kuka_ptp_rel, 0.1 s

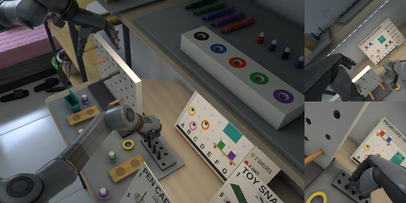R joints 70 52 -79 82 55 -48 54, 731 -173 89, 1 -1 -100, 99 12 1, 1, tips 17 37 123, 24 52 124, 6 58 124, -13 40 61. L joints 97 32 -53 83 63 -99 65, 631 -38 432, 0 0 -100, -100 0 0, 96, tips 17 13 122, 29 -106 123, 6 -107 125, -18 -107 121. Torso joints 730. Camera 476 -727 921, 30 62 -73, 90 -44 0

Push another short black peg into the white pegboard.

R: PTP_REL {A1 0.51, A2 1.44, A3 0.14, A4 3.20, A5 -2.12, A6 -1.04, A7 0.17}
R: GRIP(0.0)
R: SET_ring({ring_x 0.0, ring_y -0.1, ring_z -0.9})
L: PTP_REL {A1 0.01, A2 -0.05, A3 -0.03, A4 -0.09, A5 -0.02, A6 0.04, A7 -0.03}
